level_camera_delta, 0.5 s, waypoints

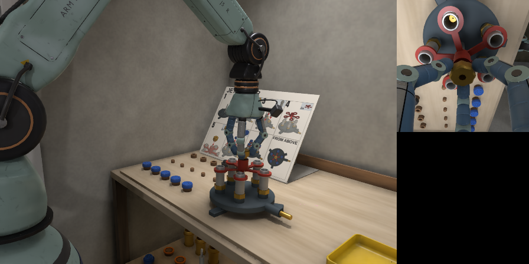R 115 223 739, -1 100 0, -98 -1 -22, 29, tips 0 -22 147, 19 11 146, -19 12 147. Camera 379, 0 23 97, 100 0 0

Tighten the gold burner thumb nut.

R500500500499614500481t500516493i481489489m521488488
